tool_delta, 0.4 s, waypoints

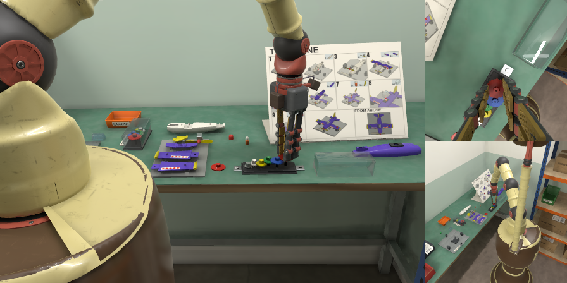R 177 469 925, 0 100 -1, 52 -1 -86, 27. Camera 525, -2 43 90, 100 4 0

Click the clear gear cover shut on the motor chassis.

R502502477500500501500
